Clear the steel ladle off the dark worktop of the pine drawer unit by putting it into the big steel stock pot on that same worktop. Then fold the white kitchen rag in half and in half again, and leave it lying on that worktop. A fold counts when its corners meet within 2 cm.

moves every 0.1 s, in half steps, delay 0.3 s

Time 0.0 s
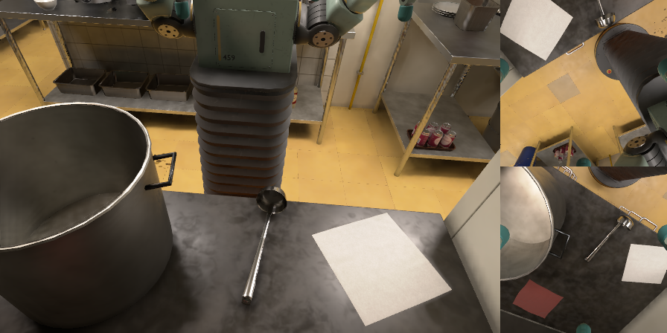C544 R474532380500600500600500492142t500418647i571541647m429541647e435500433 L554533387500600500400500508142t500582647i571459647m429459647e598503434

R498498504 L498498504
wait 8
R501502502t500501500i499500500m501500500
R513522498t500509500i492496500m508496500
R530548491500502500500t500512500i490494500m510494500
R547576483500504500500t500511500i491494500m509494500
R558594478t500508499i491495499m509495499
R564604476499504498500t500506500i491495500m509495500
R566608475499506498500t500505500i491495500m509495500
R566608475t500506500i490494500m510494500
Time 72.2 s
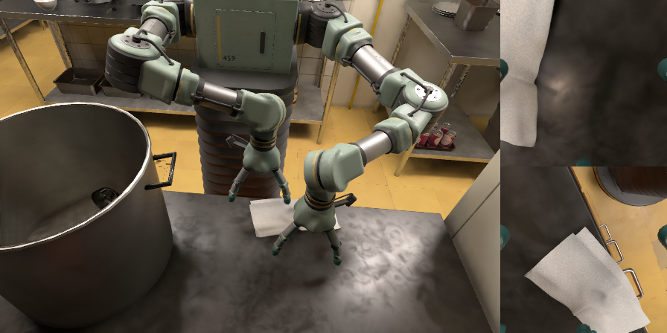C544 R517650386500600500587500549142t500418647i571541646m429541646e451567392 L544657351500600500576500435142t500582647i571458646m428459646e599588394

R553514489499494498500 L501498477500544500500
R547514491499496498500 L499498478498544501500
R541514492499496498500 L499498478498544501500
R536514496500496500500 L500498480499542498500
R532512497 L500498480499540498500
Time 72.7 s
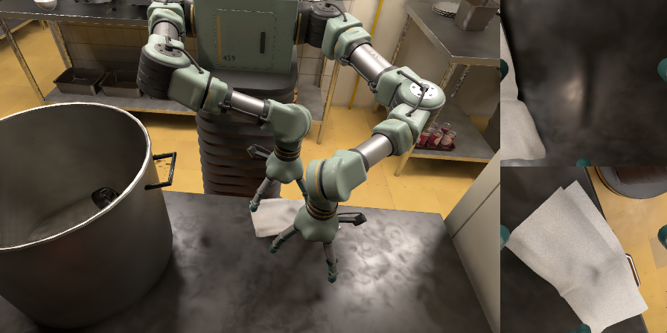C544 R531653382500600501585500553142t500418647i571541646m429541646e465571393 L545658345500600500549500413142t500582647i571458646m428459646e596586392

R526510499 L501498484499534498500
R522508499497498500500 L501498487500528500500
R517506500 L499498491500522500500
R513504501499498498500 L498498494500516500500
R506502501500498500500
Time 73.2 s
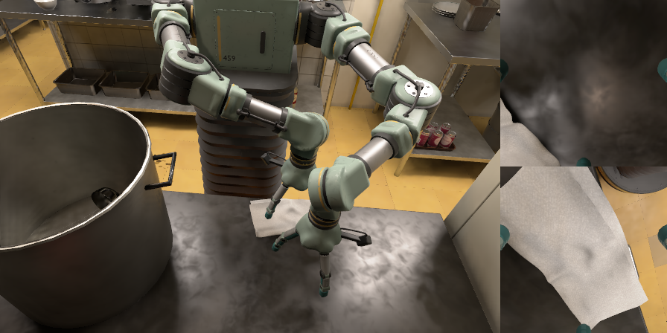C544 R539657380500600501584500555142t500418647i571541646m429541646e474575395 L545658340500600500519500402142t500582647i571458646m428459646e592585391

hold
L498496501
hold
hold
hold
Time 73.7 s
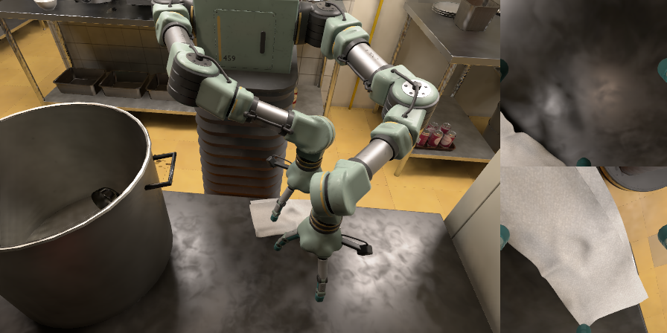C544 R542658380500600500583500556142t500418647i571541646m429541646e478576396 L545658338500600500507500400142t500582647i571458646m428459646e591584390

hold
hold
R497496502
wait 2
R494500522
R490504541499496498500
R490510554
R489516553499494498500
R490526544
R493534532
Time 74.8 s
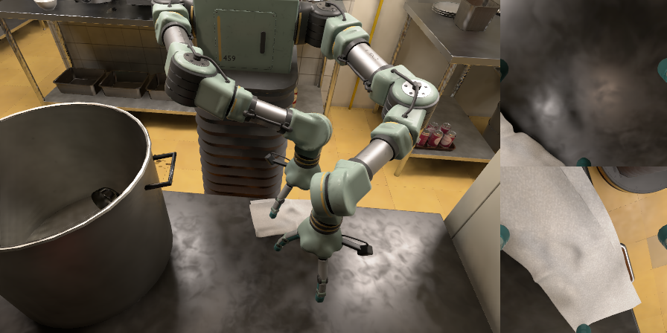C544 R541659384500600500582500557142t500418647i571541646m429541646e476576396 L545658338500600500508500400142t500582647i571458646m428459646e591584390

R496532518
R497526510
hold
hold
hold
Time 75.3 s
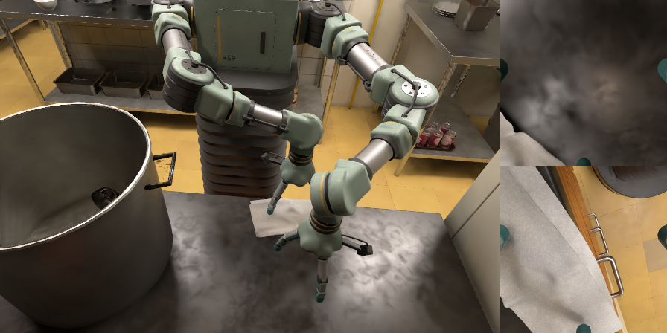C544 R540665391501600500581500559142t500418647i571541646m429541646e475580395 L545658338500600500508500400142t500582647i571458646m428459646e591584390

hold
R498500501
Rt500500499
R499500488500502500500
R499500474500506500500
R500500458500510500500
R499498451502512499500
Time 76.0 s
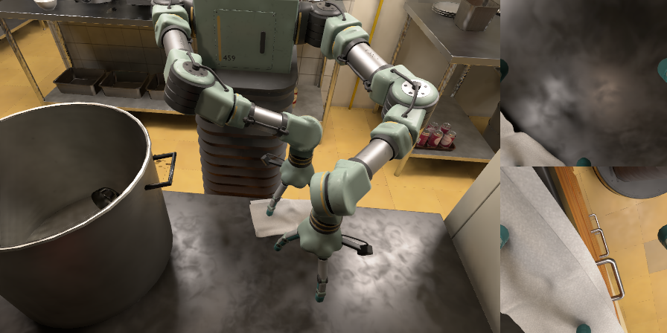C544 R540667391500600500581500559142t500418646i571541646m429541646e475581395 L545658338500600500508500400142t500582647i571458646m428459646e591584390

R497500448502514499500
R497500448500514500500t500501501
R497500458500512500500
R498500467500508500500m500499501
Rt500501501m500498501
